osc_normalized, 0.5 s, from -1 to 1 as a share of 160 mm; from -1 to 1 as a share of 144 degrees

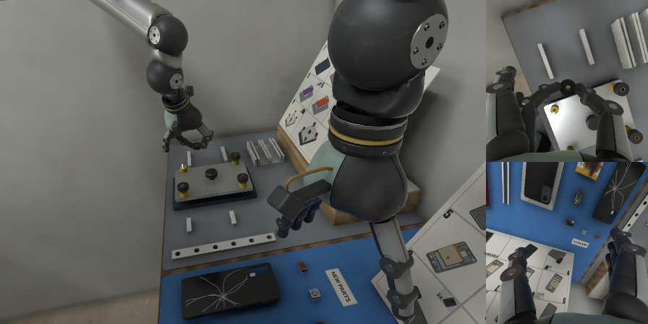R 398 -219 193, 0 0 -100, 0 100 0, 126, tips 0 -75 145, 23 74 147, 0 74 147, -23 74 147. L 466 316 94, 31 28 -91, 68 -73 1, 20, tips 0 21 145, 23 -83 143, 0 -17 146, -23 -81 144. Base. Camera 188 -349 464, 46 71 -53, 82 -57 -5

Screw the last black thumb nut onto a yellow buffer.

[0.001, -0.003, -0.001, 0.000, 0.000, 0.000, -1.00, 0.000, 0.000, 0.000, 0.000, 0.000, 0.000, 0.000, 0.000, 0.000, 0.000, 0.000, 0.000, -0.404, -0.175, -0.040, 0.000, 0.002, -0.071, 0.92, 0.000, 0.020, 0.009, 0.000, 0.014, 0.007, 0.000, -0.029, 0.014, 0.000, 0.014, 0.006, 0.000, 0.000, 0.000]
